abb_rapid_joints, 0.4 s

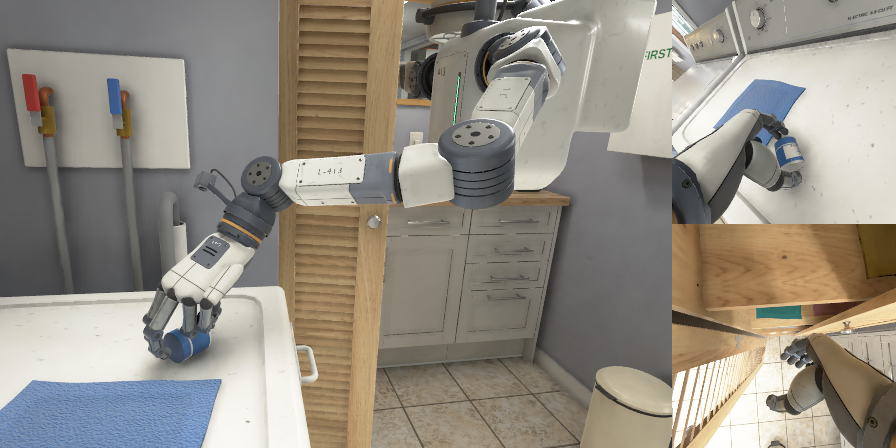R joints -5 98 -6 96 -70 71 -138, 347 -367 1116, -37 56 -74, 68 -37 -63, 59, tips 15 10 125, 21 84 126, 4 84 125, -12 85 122, -27 87 110. L joints 48 43 -62 79 25 -67 93, 561 281 970, 15 -14 -98, -67 -74 0, 61, tips 15 -9 125, 24 -85 125, 7 -85 125, -10 -40 67, -21 -39 60. Torso joints 738. Camera 471 789 1256, -19 -95 -26, -98 19 4
T_ROB_R: MoveAbsJ [-5.0,97.8,-5.6,96.1,-70.2,71.4,-137.9], vmax, fine, tool0;
T_ROB_R: g_MoveTo 59.4;
T_ROB_R: Set_thumb [15.2,9.8,124.8];
T_ROB_R: Set_index [21.0,84.1,125.6];
T_ROB_R: Set_middle [4.1,84.4,125.5];
T_ROB_R: Set_ring [-12.4,85.2,121.8];
T_ROB_R: Set_little [-27.2,86.7,109.5];
T_ROB_L: MoveAbsJ [48.1,43.0,-61.9,79.2,24.6,-67.4,92.6], vmax, fine, tool0;
T_ROB_L: g_MoveTo 61.2;
T_ROB_L: Set_thumb [15.0,-9.1,124.8];
T_ROB_L: Set_index [23.7,-85.3,125.4];
T_ROB_L: Set_middle [6.7,-85.3,125.2];
T_ROB_L: Set_ring [-9.6,-40.2,66.5];
T_ROB_L: Set_little [-21.5,-39.3,59.8];
Set_torso [737.6];

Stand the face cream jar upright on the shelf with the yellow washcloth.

T_ROB_R: g_MoveTo 59.7;
T_ROB_R: Set_thumb [15.4,9.5,124.8];
T_ROB_R: Set_index [21.0,84.3,124.7];
T_ROB_R: Set_middle [4.0,84.8,125.4];
T_ROB_R: Set_ring [-12.5,85.0,121.8];
T_ROB_R: Set_little [-27.2,86.6,109.6];
T_ROB_L: MoveAbsJ [47.7,42.5,-62.0,78.6,24.1,-66.9,92.9], vmax, fine, tool0;
T_ROB_L: g_MoveTo 56.7;
T_ROB_L: Set_thumb [15.0,-13.0,124.8];
T_ROB_L: Set_index [23.6,-80.3,125.4];
T_ROB_L: Set_middle [6.7,-80.4,125.2];
T_ROB_L: Set_ring [-9.6,-40.2,66.6];
T_ROB_L: Set_little [-21.3,-39.5,59.4];
